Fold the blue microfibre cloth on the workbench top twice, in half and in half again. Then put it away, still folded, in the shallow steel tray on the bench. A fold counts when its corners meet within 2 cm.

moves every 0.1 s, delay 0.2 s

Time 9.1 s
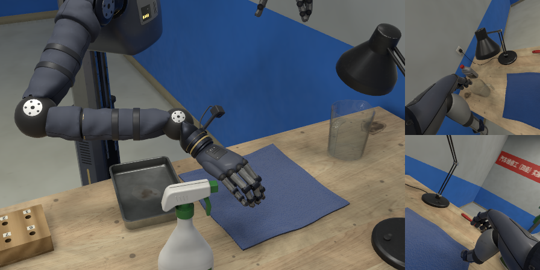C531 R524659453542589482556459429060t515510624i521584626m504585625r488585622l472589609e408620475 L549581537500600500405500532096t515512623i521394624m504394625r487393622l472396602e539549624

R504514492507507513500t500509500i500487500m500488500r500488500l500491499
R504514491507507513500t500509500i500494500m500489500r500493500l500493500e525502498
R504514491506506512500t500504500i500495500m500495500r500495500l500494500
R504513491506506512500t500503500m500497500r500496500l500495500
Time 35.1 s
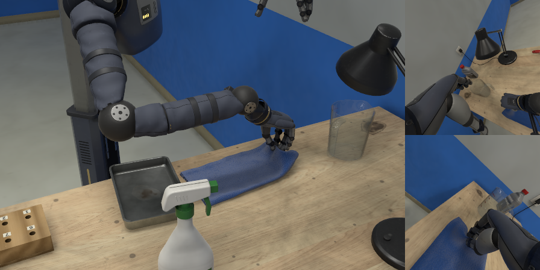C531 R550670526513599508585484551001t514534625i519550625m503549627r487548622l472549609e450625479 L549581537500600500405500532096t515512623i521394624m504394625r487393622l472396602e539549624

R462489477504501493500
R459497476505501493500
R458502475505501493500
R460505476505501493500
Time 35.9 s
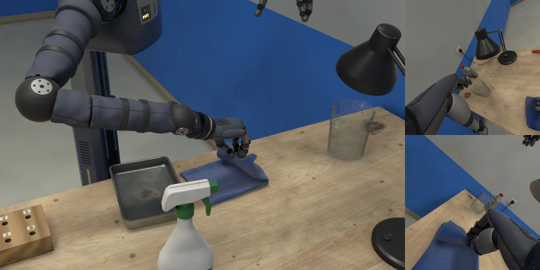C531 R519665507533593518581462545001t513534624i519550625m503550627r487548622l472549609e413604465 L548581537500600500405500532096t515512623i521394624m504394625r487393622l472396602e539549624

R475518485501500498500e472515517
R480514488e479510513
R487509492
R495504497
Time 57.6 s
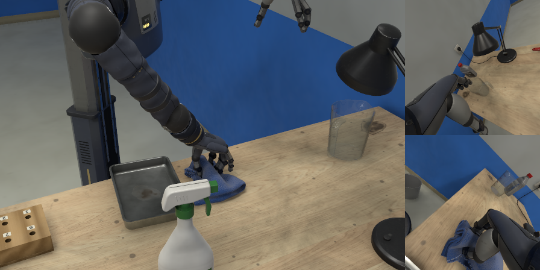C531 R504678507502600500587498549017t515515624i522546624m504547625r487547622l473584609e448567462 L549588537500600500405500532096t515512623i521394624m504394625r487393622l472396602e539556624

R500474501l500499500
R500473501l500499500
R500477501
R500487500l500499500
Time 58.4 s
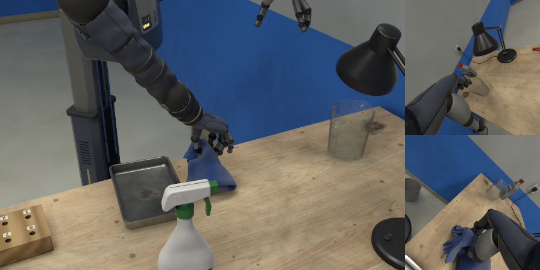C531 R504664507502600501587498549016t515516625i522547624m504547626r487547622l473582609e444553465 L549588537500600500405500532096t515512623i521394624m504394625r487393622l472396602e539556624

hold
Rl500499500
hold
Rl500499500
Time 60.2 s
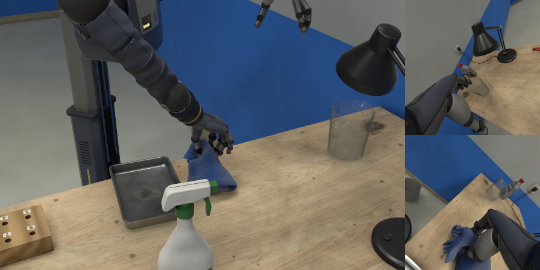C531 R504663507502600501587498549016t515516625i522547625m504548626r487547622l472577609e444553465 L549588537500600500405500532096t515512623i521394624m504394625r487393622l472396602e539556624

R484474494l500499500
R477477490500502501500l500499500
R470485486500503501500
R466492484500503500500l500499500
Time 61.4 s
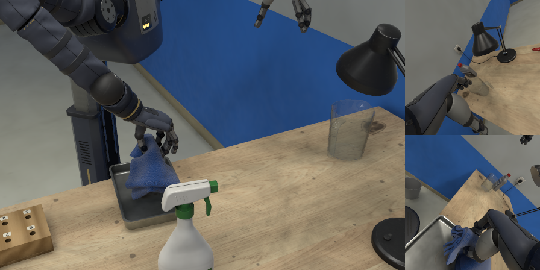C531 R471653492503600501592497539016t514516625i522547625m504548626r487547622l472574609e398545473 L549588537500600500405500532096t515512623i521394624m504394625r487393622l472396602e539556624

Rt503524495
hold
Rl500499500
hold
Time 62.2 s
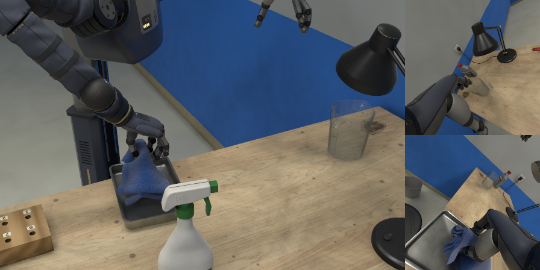C531 R466655490502600501592498538016t514516625i522547625m504548626r487547622l473573609e393547474 L549588537500600500405500532096t515512623i521394624m504394625r487393622l472396602e539556624

Rl500499500
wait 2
Rl500499500
R501500498
R505504493
R508508490l500499500
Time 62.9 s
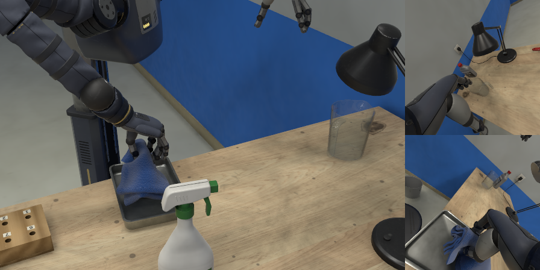C531 R466655490502600501592498538016t514517625i522547625m504548626r487547622l472571609e393547474 L549588537500600500405500532096t515512623i521394624m504394625r487393622l472396602e539556624

R507513495
R504517502
R501519508l500499500
R498519512
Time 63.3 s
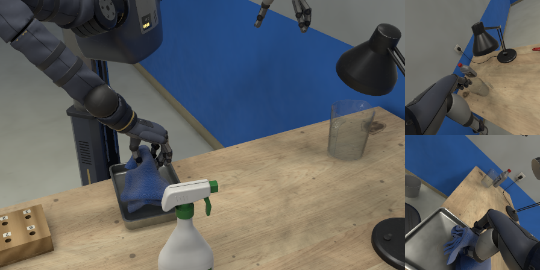C531 R468659487502600502592498538016t514517625i522547625m504548626r487547622l472570609e396551471 L549588537500600500405500532096t515512623i521394624m504394625r487393622l472396602e539556624

R496519513
R495519511l500499500
R494518509
R494516506
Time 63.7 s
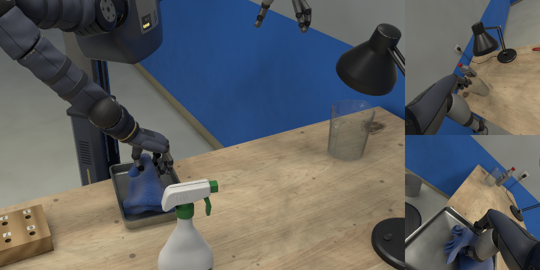C531 R468668491502600501592498538016t514517625i522547625m504548626r487547622l472569609e398558467 L549588537500600500405500532096t515512623i521394624m504394625r487393622l472396602e539556624

R495514504l500499500
R496511503
hold
R499502500l501499500
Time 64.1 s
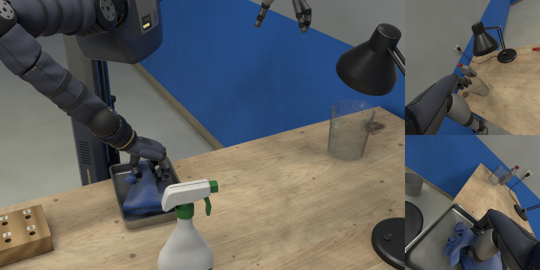C531 R465675494502600501592498538016t514517625i522547625m504548626r487547622l472568609e398564466 L549588537500600500405500532096t515512623i521394624m504394625r487393622l472396602e539556624

hold
hold
R499495499
R497490498
R495490497t503524495
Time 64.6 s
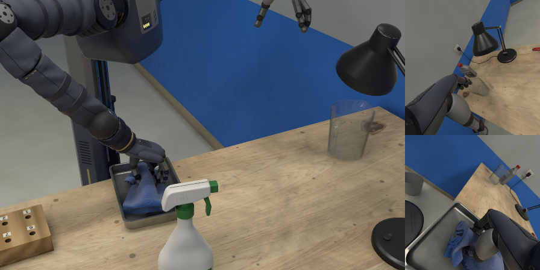C531 R465676495502600501592498538016t514517625i522547625m504548626r487547622l473567609e398566465 L549588537500600500405500532096t515512623i521394624m504394625r487393622l472396602e539556624

R493491497
hold
R498498500
hold
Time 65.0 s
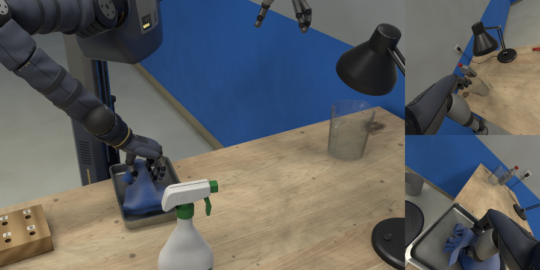C531 R463672493502600501592498538016t514517625i522547625m504548626r487547622l473567609e395562468 L549588537500600500405500532096t515512623i521394624m504394625r487393622l472396602e539556624

hold
hold
R505504502
R509508503
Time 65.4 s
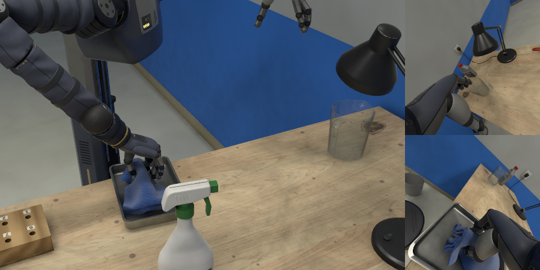C531 R462672493502600501592498538016t514517625i522547625m504548626r487547622l473567609e394561468 L549588537500600500405500532096t515512623i521394624m504394625r487393622l472396602e539556624

R508511503
R506511502
R503507502
hold
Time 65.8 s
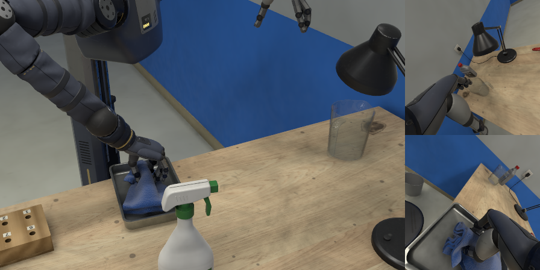C531 R465675494502600501592498538016t514517625i522547625m504548626r487547622l473567609e398564466 L549588537500600500405500532096t515512623i521394624m504394625r487393622l472396602e539556624

hold
hold
Ri498491496m501495497r500501500
Rt502514499i499505501m500508501r499508502l499506501
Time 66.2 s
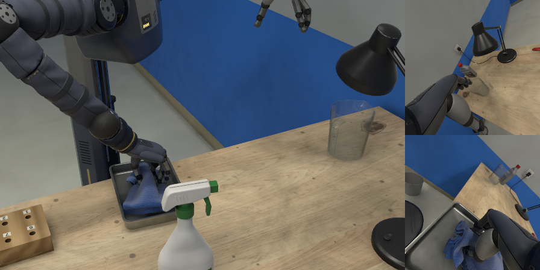C531 R466676495502600501592498538016t514517625i522547625m504548626r487547622l473567609e399566465 L548588537500600500405500532096t515512623i521394624m504394625r487393622l472396602e539556624

R500501500t501494501i500531504m499532502r496533503l499519501
Rt501480500i502549502m499543501r499546501l500527497
Rt501477499i500545498m500542498r499539498l500517497
Rt501478497i497533493m501529495r501528494l501510497
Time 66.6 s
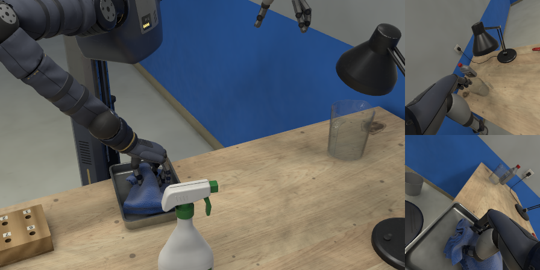C531 R466676495502600501592498538034t514515625i522562628m504566628r485566625l471581611e399566465 L549588537500600500405500532096t515512623i521394624m504394625r487393622l472396602e539556624

Rt501486497i496522492m501520495r504518494l501506497
Ri497515492m501514496r505513495l501505498
hold
Rt500498500i500503498m500503500r502502499l500501500
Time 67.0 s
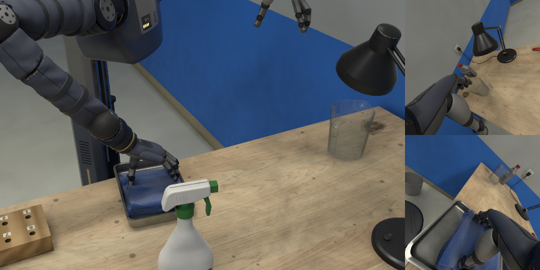C531 R466676494502600501593498538096t515491623i520603623m504602623r487603620l472596606e399566465 L548588537500600500405500532096t515512623i521394624m504394625r487393622l472396602e539556624

Rt500501500i501500500m500500501r500499501
R499500500t500503501i501497502m500498502r499497502
Rt500504501i501492505m500496502r498494503
Rt499504501i501492504m500495501r498494502
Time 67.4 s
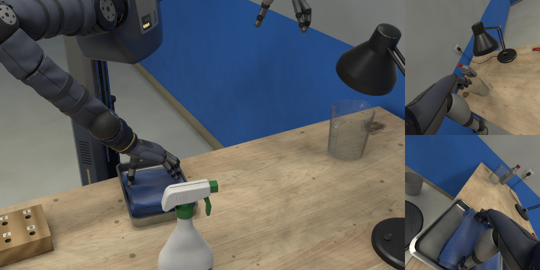C531 R466677495502600501593498538096t516489623i520608620m505607623r490606619l472598605e399566465 L549588537500600500405500532096t515512623i521394624m504394625r487393622l472396602e539556624

Rt499504501i501493503m500495501r499495502
Rt500504501i501495502m499495501r499497501
Rt500504501
R499501500i500497501m499497501
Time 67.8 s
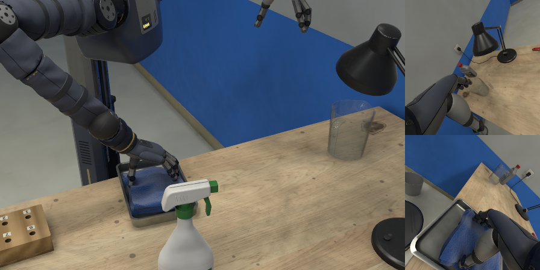C531 R466676495502600501592498538093t515493624i521600625m505601625r488600621l472598605e399566465 L549588537500600500405500532096t515512623i521394624m504394625r487393622l472396602e539556624

Rt500503500
Rm500498500
R499500500
Ri501499500
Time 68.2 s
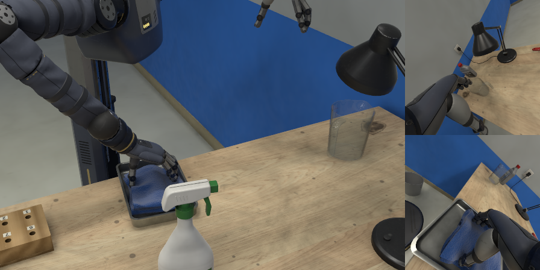C531 R465677495502600501592498538087t515496624i521597626m504599626r487599622l472598605e398566465 L549588537500600500405500532096t515512623i521394624m504394625r487393622l472396602e539556624

hold
R499501500
Ri500501499
hold
Rt500499500i500501500
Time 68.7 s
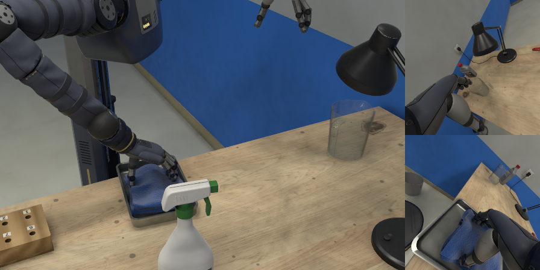C531 R465677494502600501592498538086t515496624i521597626m504598625r487599622l472598605e398566465 L549588537500600500405500532096t515512623i521394624m504394625r487393622l472396602e539556624

hold
hold
Ri500501500
Rm500500501
Rt501500501
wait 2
Rm500501499r500497500l500499501
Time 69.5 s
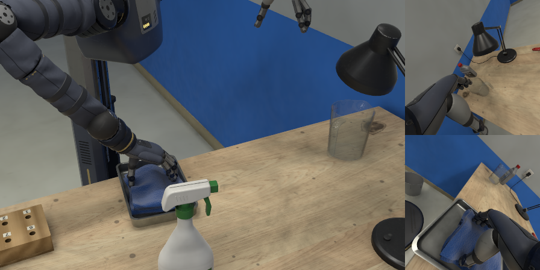C531 R465677494502600501592498538088t515495624i521598625m504598626r487599622l472598605e398566465 L549588537500600500405500532096t515512623i521394624m504394625r487393622l472396602e539556624

R499499500t500505501i500497501m500500499r500495500l500497502
R499490500t500510501i500494501m500498500
R500479500t500513501i500493501m500497500
R500469500
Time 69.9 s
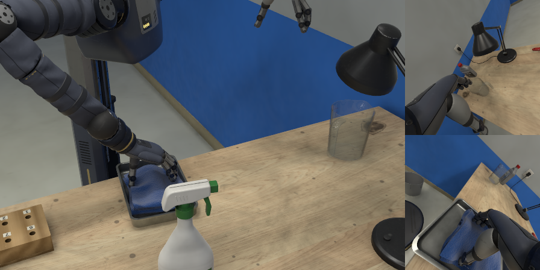C531 R465676494502600501592498538087t515496625i521598626m504599625r487596622l472597606e398566465 L549588537500600500405500532096t515512623i521394624m504394625r487393622l472396602e539556624

R499463500t500491498i500505499m500501500r500505500l500505498
R492460497m500502500
R484461494
R475469490e464478535
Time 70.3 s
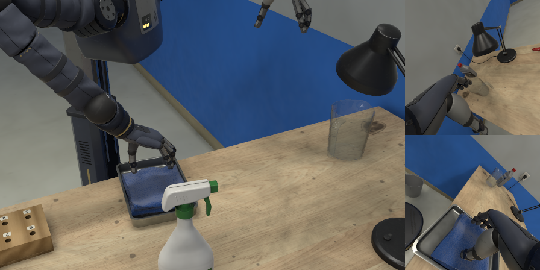C531 R465664494502600501592498538073t515506626i521593626m504596625r487595622l473594607e396553470 L549588537500600500405500532096t515512623i521394624m504394625r487393622l472396602e539556624

R469478487500500500500i500501500e463488535
R472485488
R479490491
R489495496
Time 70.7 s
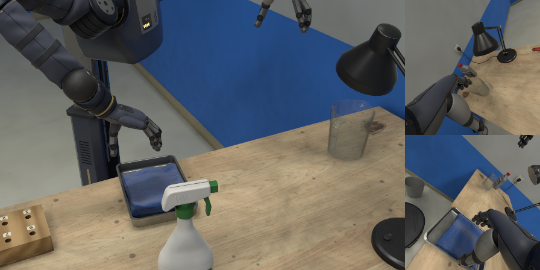C531 R455650490502600501593498538087t515496624i521598625m504598625r487599622l472598605e381543485 L549588537500600500405500532096t515512623i521394624m504394625r487393622l472396602e539556624

R497498499
hold
hold
hold
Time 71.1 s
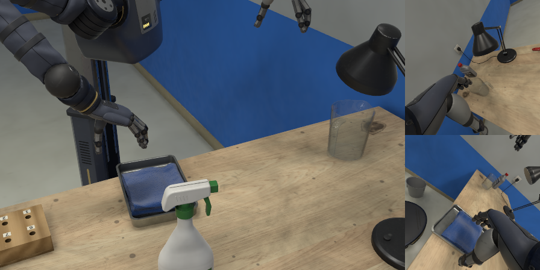C531 R449647488502600501593498538088t515496624i521598626m504598625r487599622l472598605e376541491 L549588537500600500405500532096t515512623i521394624m504394625r487393622l472396602e539556624

R500500500
hold
hold
hold
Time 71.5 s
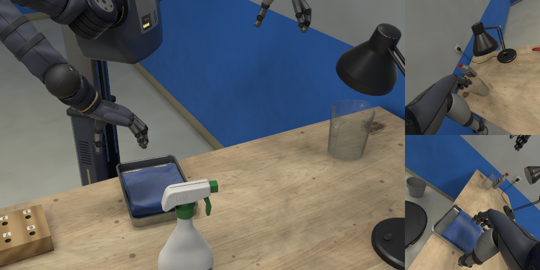C531 R449647488502600501593498538088t515496624i521598626m504598625r487599622l472598605e376541491 L549588537500600500405500532096t515512623i521394624m504394625r487393622l472396602e539556624

hold
hold
hold
hold
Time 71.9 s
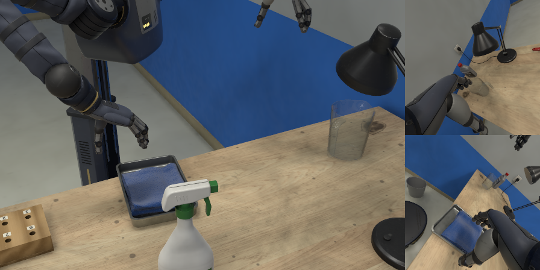C531 R449647488502600501593498538088t515496624i521598626m504598625r487599622l472598605e376541491 L549588537500600500405500532096t515512623i521394624m504394625r487393622l472396602e539556624

hold
hold
hold
hold
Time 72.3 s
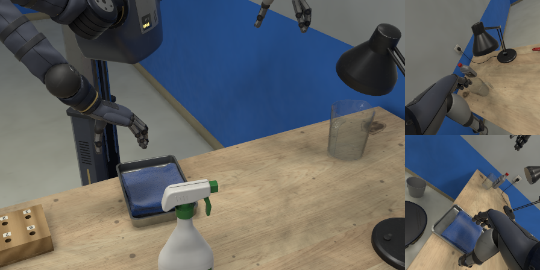C531 R449647488502600501593498538088t515496624i521598626m504598625r487599622l472598605e376541491 L549588537500600500405500532096t515512623i521394624m504394625r487393622l472396602e539556624

done
